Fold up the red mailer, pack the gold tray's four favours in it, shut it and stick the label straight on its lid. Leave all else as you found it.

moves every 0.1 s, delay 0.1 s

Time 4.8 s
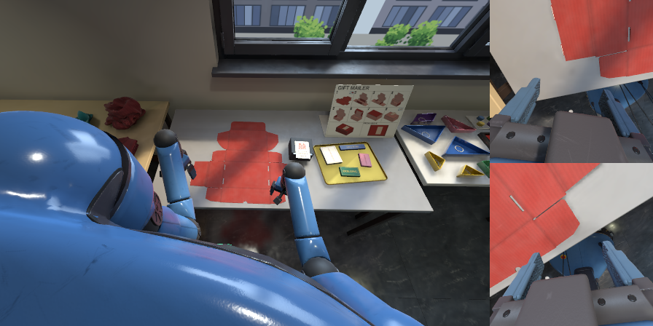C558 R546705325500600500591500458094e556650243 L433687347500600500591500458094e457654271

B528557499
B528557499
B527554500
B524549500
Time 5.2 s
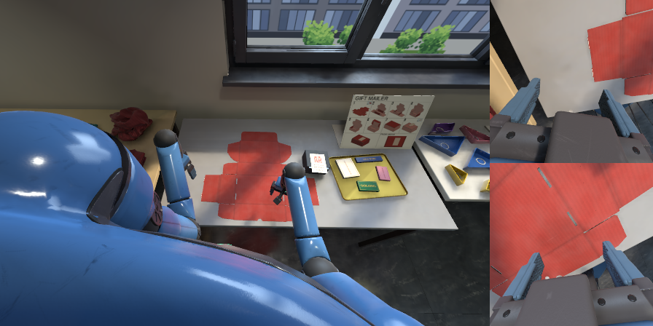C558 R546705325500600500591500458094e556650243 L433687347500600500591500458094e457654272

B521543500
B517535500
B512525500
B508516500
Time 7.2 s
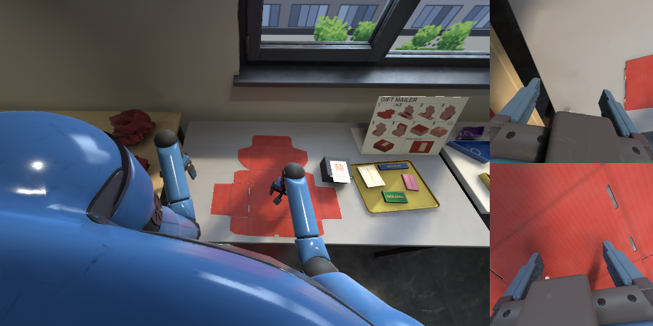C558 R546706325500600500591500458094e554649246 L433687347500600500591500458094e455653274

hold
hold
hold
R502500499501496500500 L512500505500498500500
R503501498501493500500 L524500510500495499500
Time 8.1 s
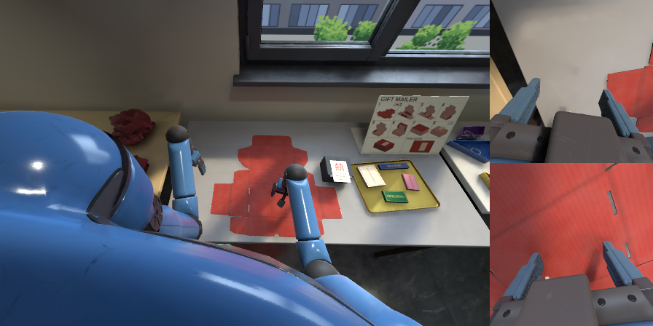C558 R547706324500600502595500469094e554650244 L445687352501600500594499465094e456653277

R503501499501491500500 L529503514499494499500
R504501499502491499500 L531503513500494499500
R504502499502492499500 L531503514500494498500
R503502498501493500500 L529504515500494498500
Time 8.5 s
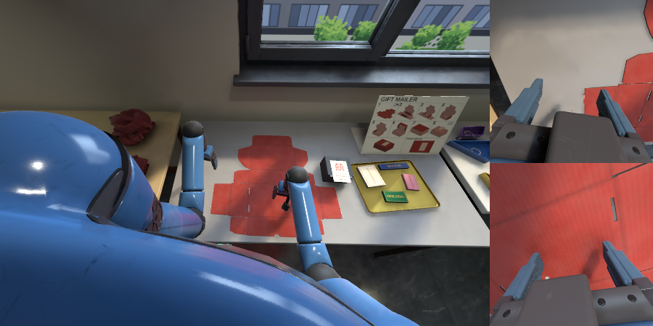C558 R549706324501600505599500483094e555651241 L458688358502600500597498475086e459652282

R502502499501494500500 L529504516500494499500
R502502499501494500500 L529505515500495499500
R502503499501495500500 L528505515500495498500
R501503499501497500500 L526505515500495498500
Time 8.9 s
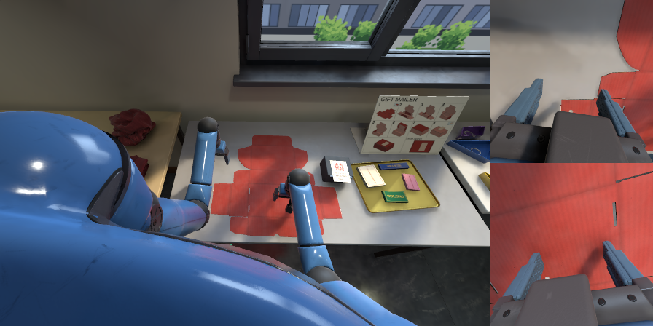C558 R550707323500600507600500494094e555652239 L473691366504600499599496485086e463650290

R500502499500498500500 L525505515500496499500
R500502500 L524506515500496499500
R500503500 L523507515501496499500
R500504500 L522507515501497499500
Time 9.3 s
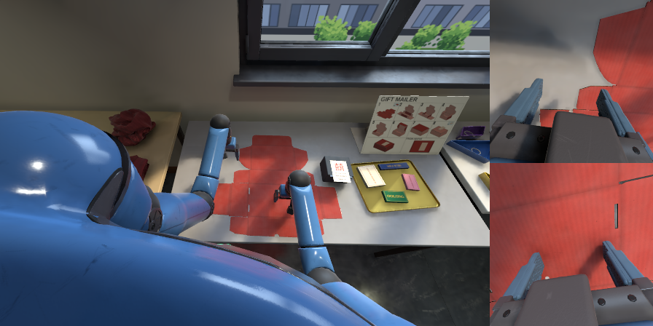C558 R550709323500600507600500496094e555652239 L484694373506600500599494492086e466647296

R500505500 L520507514500498499500
R500505500 L519508513500498500500
R500506500 L517509513
R500507499 L516509513500499499500
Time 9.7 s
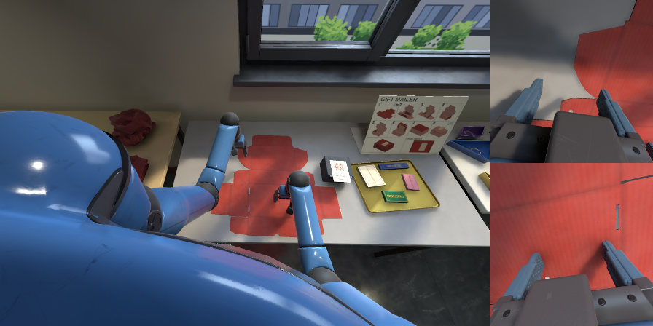C558 R550710323500600507600500496094e555652240 L492697379506600500600494495086e469645302

R500508499 L515509513500499499500
L514509512
L512511512
L510514512
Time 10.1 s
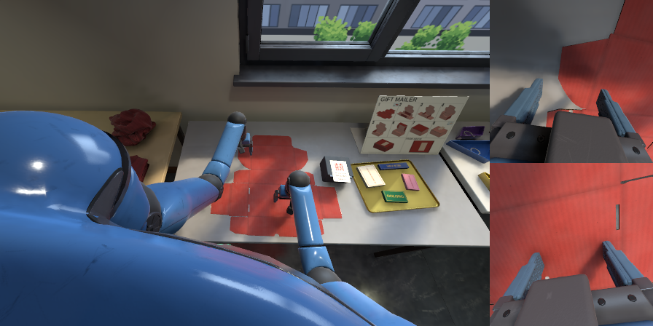C558 R551710324500600507600500496094e556652240 L499701385507600500600493496086e474640309

L508517511
L507517509
L504511505
hold
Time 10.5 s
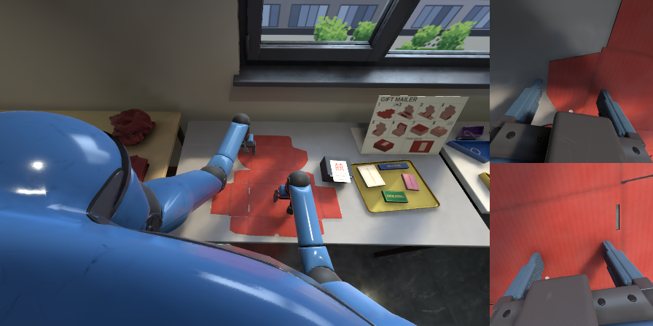C558 R551710324500600507600500496094e555652240 L502708389507600500600493496086e475637314

hold
hold
hold
hold
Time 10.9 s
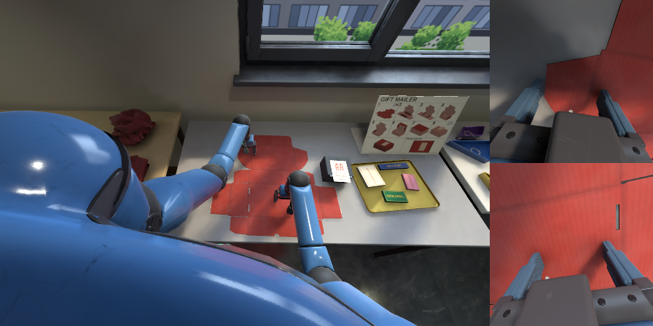C558 R551710324500600507600500496094e555652240 L503708389507600500600493496086e476636314

L501501502
L501502502
hold
hold
hold
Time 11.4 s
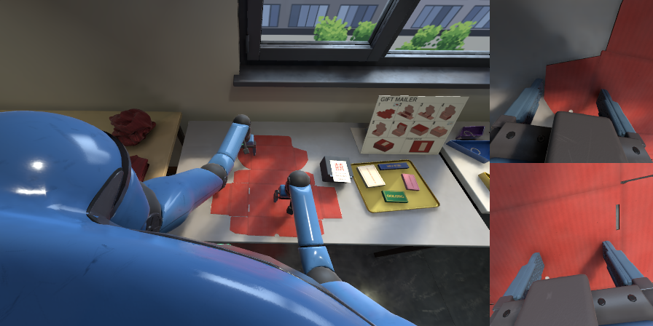C558 R551710324500600507600500496094e555652240 L503709389507600500600493496086e476636314

L501501501
L501502501
L501502500500499501500
L501502500
L501502500500500501500
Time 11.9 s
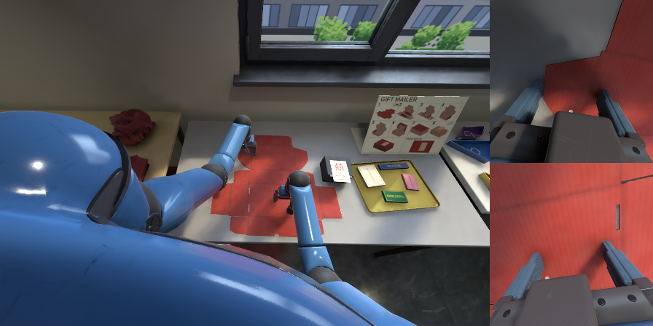C558 R551710324500600507600500496094e555652240 L503709389506600500600494497086e476636314

L501502501
hold
L500501501
L500501501499500501497
L500501500499500501496
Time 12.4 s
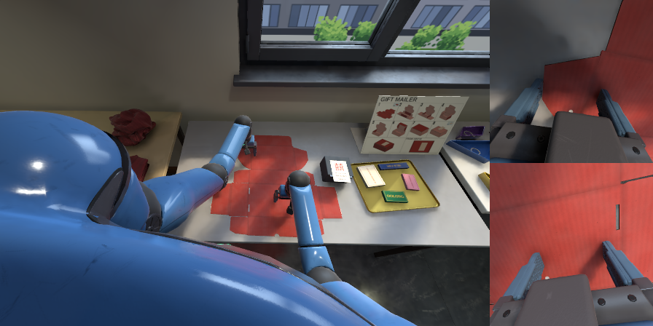C558 R551710324500600507600500496094e555652240 L503710389505600500600495497086e477636315

L500501500500500500509
L500501501
L501500501500500499497
hold
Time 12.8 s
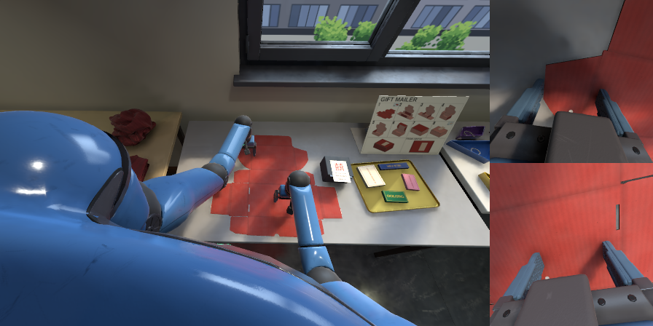C558 R551710324500600507600500496094e556652240 L503710389505600500600495497082e476636315

L501501501500500500500
L501501501500500500509
hold
L501501500500500500497
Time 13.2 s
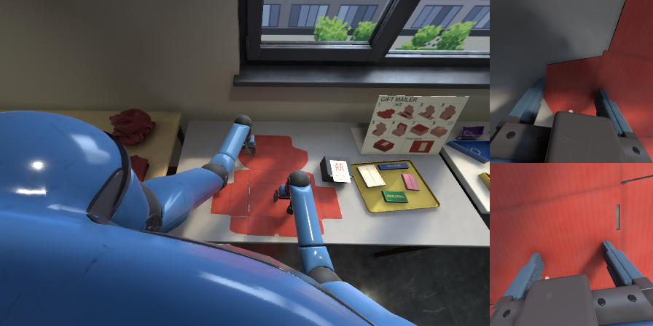C558 R551710324500600507600500496094e556652240 L503710389505600500600495497080e476636314

hold
hold
R499508499
L502500501500500500497
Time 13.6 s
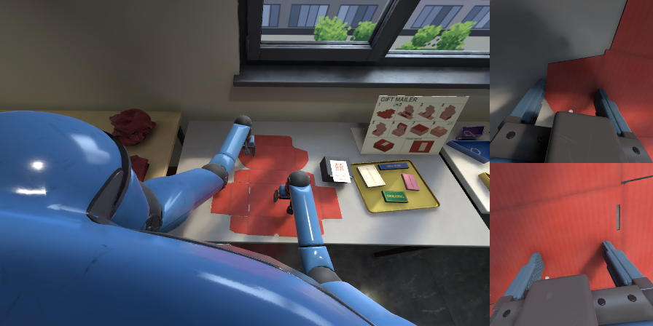C558 R551710324500600507600500496094e556652240 L503710389505600500600495497078e476636314

hold
hold
hold
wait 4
L502499501499500499500
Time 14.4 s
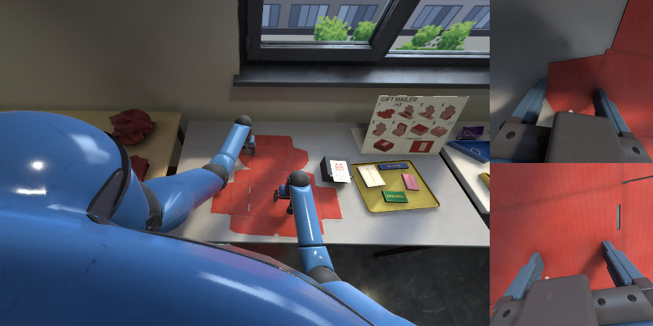C558 R551710324500600507600500496094e556652240 L503710389504600500600496497075e476636314

L502498501499500498500
L501498501500499498500
L499499500500499498500
L500499501500500498500
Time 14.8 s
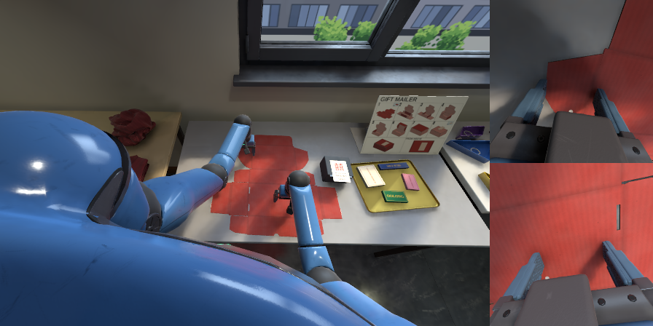C558 R550710324500600507600500496094e555652240 L503709389506600500600494497074e476636314

L500499501500500498500
L500498501500500497500
L500498501499500496500
L500498501499500496500
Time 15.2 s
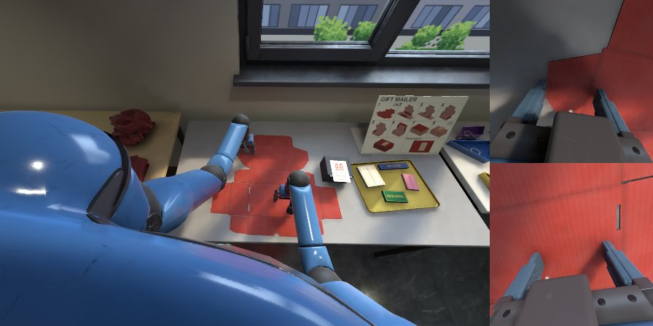C558 R550710324500600507600500496094e555652240 L503708389511599500599489497074e475637313

L500498501500500496500
L500498500500500495500
L500498500500500495500
L500498501500500495500
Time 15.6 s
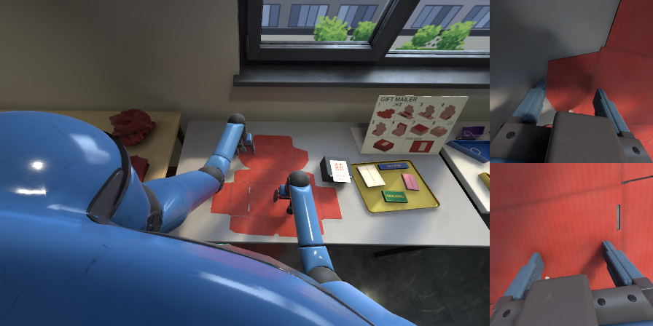C558 R550710324500600507600500496094e555652240 L503707389518598500598482497074e473638313

L499498501499500495500
R499508499500499500500 L500497501499500495500
L500497501500500495500
L499498501500500495500
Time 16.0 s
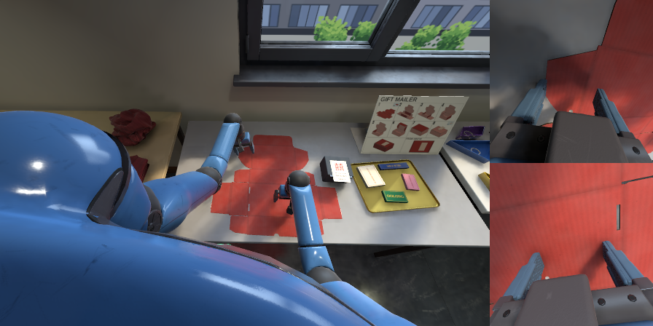C558 R550710324500600507600500496094e555652240 L503705389525597499597475497074e471638312

L500498501500500494500
L500498501500500494500
L500499501499500495500
L500498501499500495500
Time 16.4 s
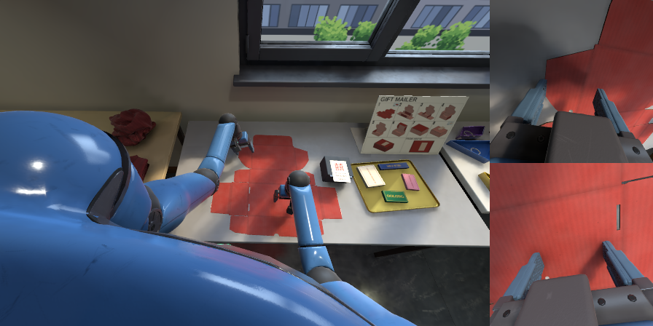C558 R550710324500600507600500496094e555652240 L503704389534594499594466497074e468639312

L500498502500500495500
L500498501500500495500
L499498501500500495500
L499498501500500495500
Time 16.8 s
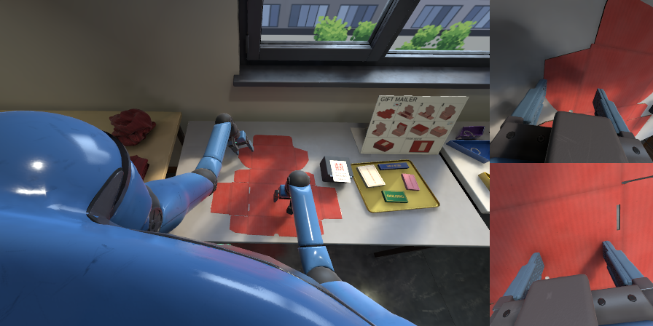C558 R550710324500600507600500496094e555652240 L502703389541591499591459497074e467640311

L500498500499500495500
L500499500499500495500
L499499501500500496500
L499499501500500496500
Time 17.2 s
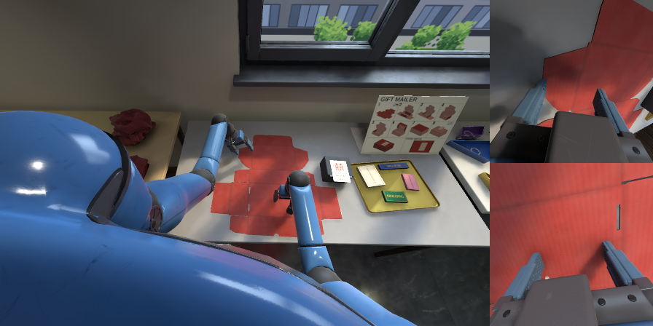C558 R550710324500600507600500496094e555652240 L502702389547588499588453498074e465640311

hold
hold
hold
L501503501500500505512
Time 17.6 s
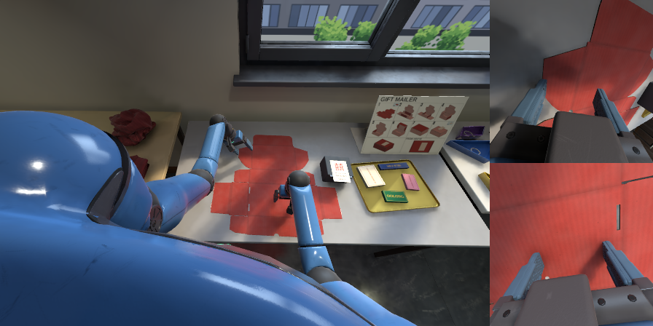C558 R550710324500600507600500496094e555652240 L502701389550587499587450497074e465640311

L501505501500500511500
R499509499 L502505501500501514500
L502506501500501514500
R500510499 L501507501501500514500
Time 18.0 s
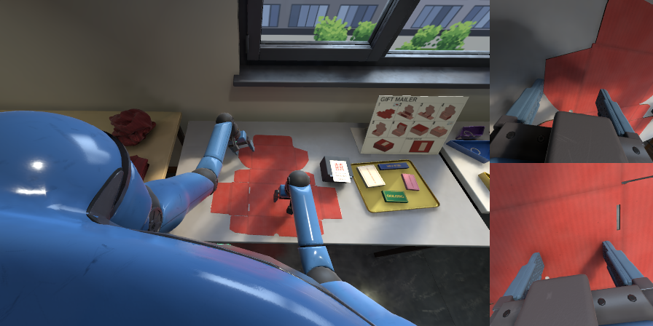C558 R550710324500600507600500496094e555651241 L503703389533594499594467497086e469639312

L501507501501500513500
L501506501500500512500
L501506501500500511500
L502506501500501509500
